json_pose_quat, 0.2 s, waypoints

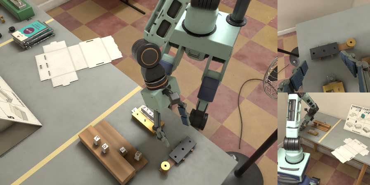R 539 99 879, 15 47 -87, 95 -30 0, 91. Base. Camera 918 164 1557, -54 -28 -79, -46 89 0
{"arm": {"position": [0.539, 0.099, 0.879], "rotation": [0.151, -0.781, -0.572, -0.203], "gripper": 0.091}, "base": [0.000, 0.000, 0.000]}

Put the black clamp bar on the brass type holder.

{"arm": {"position": [0.549, 0.122, 0.863], "rotation": [0.148, -0.783, -0.570, -0.201], "gripper": 0.112}}
